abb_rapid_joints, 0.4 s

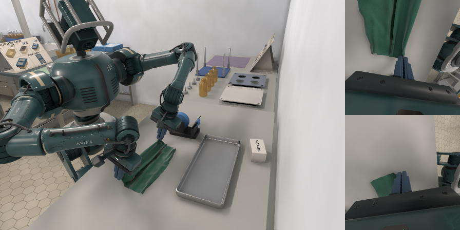R joints 91 38 -92 91 105 -103 -44, 432 -188 929, -35 -5 -94, -93 -14 35, 2. L joints 106 23 -112 94 -56 80 -19, 392 60 927, -35 -5 -94, -93 -14 35, 2. Torso joints 354. Base. Camera 933 -485 1440, -57 67 -48, 77 63 -5
T_ROB_R: MoveAbsJ [90.8,38.0,-92.1,90.6,105.3,-102.9,-44.4], vmax, fine, tool0;
T_ROB_R: g_MoveTo 1.7;
T_ROB_L: MoveAbsJ [105.5,22.6,-111.6,94.5,-56.1,79.8,-19.0], vmax, fine, tool0;
T_ROB_L: g_MoveTo 1.8;
Set_torso [354.2];
Set_base [0.0,0.0,0.0];

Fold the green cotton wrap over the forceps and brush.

T_ROB_R: MoveAbsJ [90.2,34.9,-92.6,84.8,106.2,-105.1,-46.8], vmax, fine, tool0;
T_ROB_R: g_MoveTo 3.3;
T_ROB_L: MoveAbsJ [103.6,21.7,-111.3,89.9,-54.3,82.3,-22.3], vmax, fine, tool0;
T_ROB_L: g_MoveTo 3.8;
